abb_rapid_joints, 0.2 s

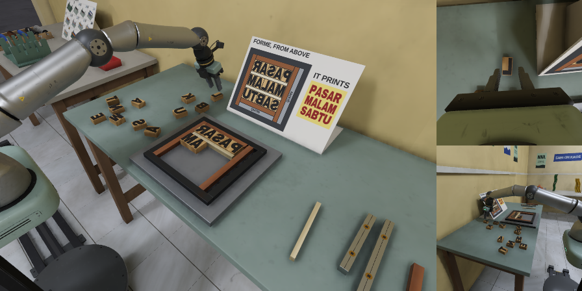R joints -3 66 -19 39 17 57 -9, 829 -57 70, 32 -7 -95, -1 -100 7, 40. Torso joints 485. Base. Camera 113 -730 587, 55 51 -66, 67 -74 -1
MoveAbsJ [-2.7,66.4,-18.7,39.4,16.8,57.0,-9.4], vmax, fine, tool0;
g_MoveTo 39.6;
Set_torso [484.5];
Set_base [0.0,0.0,0.0];

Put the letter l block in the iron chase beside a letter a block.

MoveAbsJ [-1.8,69.6,-18.2,34.6,18.8,57.2,-4.4], vmax, fine, tool0;
Set_base [0.0,-0.2,0.0];
